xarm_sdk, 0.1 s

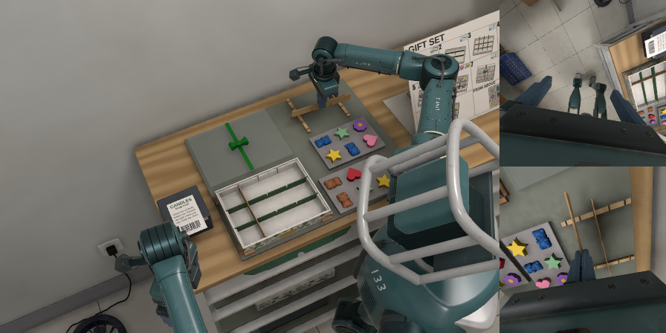R 341 -592 953, 1 0 -100, 56 -83 1, 1. L 477 158 1189, 0 0 -100, 0 -100 0, 110. Base. Camera 186 483 2147, 21 -55 -81, -96 -26 -7
right.set_servo_cartesian([340.5, -592.4, 953.4, 179.7, -0.3, 34.3])
right.set_gripper_position(9)
left.set_servo_cartesian([476.9, 158.3, 1189.1, 180.0, 0.0, 0.1])
left.set_gripper_position(850)
base.move(0.0, 0.0, 0.0)

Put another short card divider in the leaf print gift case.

right.set_servo_cartesian([350.1, -544.3, 954.1, 179.6, -0.3, 21.7])
right.set_gripper_position(0)
left.set_servo_cartesian([477.3, 158.3, 1188.9, 180.0, 0.0, 0.1])
